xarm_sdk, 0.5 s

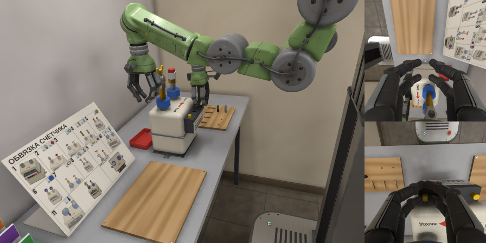R 481 -125 898, -5 0 -100, -1 100 0, 0, tips 18 -7 146, 18 6 146, -18 12 147, -18 -14 147. L 592 153 1031, 0 1 -100, 100 -1 0, 15, tips 19 15 147, 18 -15 146, -18 -15 146, -18 15 147. Base. Camera 147 891 1370, 35 -81 -46, -93 -36 -7
right.set_servo_cartesian([481.3, -125.4, 897.7, 180.0, -2.8, -179.7])
right.set_gripper_position(0)
right.move_thumb(18.3, -7.4, 146.3)
right.move_index(18.4, 5.7, 145.9)
right.move_middle(-18.4, 11.8, 147.3)
right.move_ring(-18.4, -13.7, 147.1)
left.set_servo_cartesian([592.5, 153.0, 1030.7, 179.9, -0.4, 89.6])
left.set_gripper_position(98)
left.move_thumb(18.8, 15.2, 146.6)
left.move_index(18.4, -15.4, 146.2)
left.move_middle(-18.4, -15.4, 146.4)
left.move_ring(-18.4, 15.4, 146.5)
base.move(0.0, 0.0, 0.0)

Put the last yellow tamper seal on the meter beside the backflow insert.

right.set_servo_cartesian([481.0, -125.3, 898.0, 180.0, -2.9, -179.7])
right.set_gripper_position(113)
right.move_thumb(18.3, -16.9, 146.5)
right.move_index(18.4, 16.8, 146.1)
right.move_middle(-18.4, 16.9, 146.3)
right.move_ring(-18.4, -16.8, 146.2)
left.set_servo_cartesian([592.5, 152.9, 1030.8, 179.9, -0.4, 89.6])
left.set_gripper_position(99)
left.move_thumb(18.8, 14.9, 146.5)
left.move_index(18.4, -15.5, 146.2)
left.move_middle(-18.4, -15.1, 146.4)
left.move_ring(-18.4, 15.2, 146.3)
base.move(-0.1, -0.1, 0.0)
